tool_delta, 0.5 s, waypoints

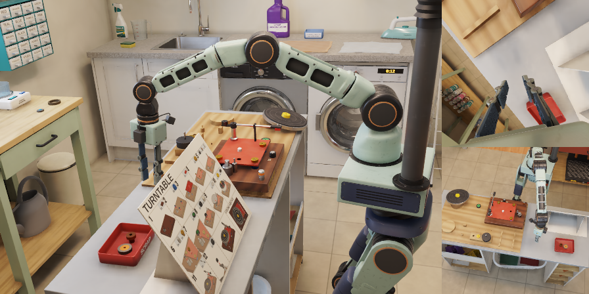R -260 685 1314, -7 100 -2, 84 5 -55, 40. Base. Camera 803, -2 42 91, 100 6 0

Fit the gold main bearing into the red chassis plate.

R686425467506527460500 B500500500
